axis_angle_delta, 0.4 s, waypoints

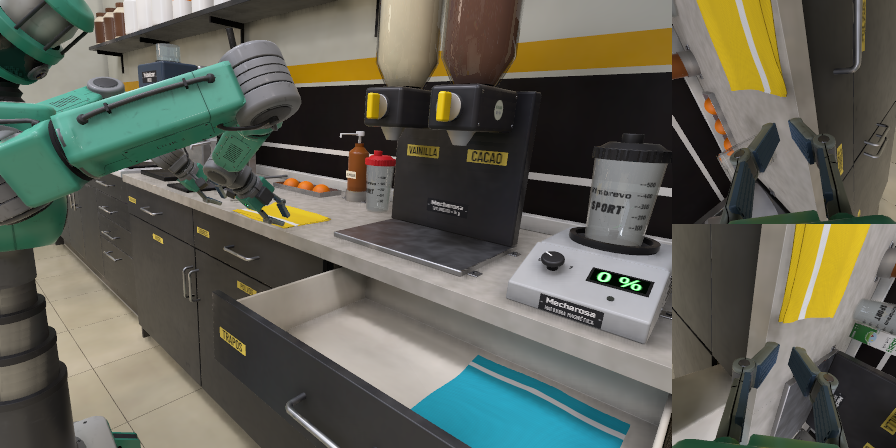R 572 -120 940, 74 6 -67, 66 6 75, 14. L 541 186 940, 74 6 -67, -67 -6 -74, 14. Base. Camera 21 -979 1188, 63 74 -25, 77 -64 4

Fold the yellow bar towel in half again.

right position: -1.1 2.6 0.2; rotation: 0.24 0.97 0.00 1.2; gripper: 5.4
left position: 1.0 -1.0 3.7; rotation: -0.60 0.32 0.74 13.5; gripper: 3.5
base: 0.0 0.0 0.0
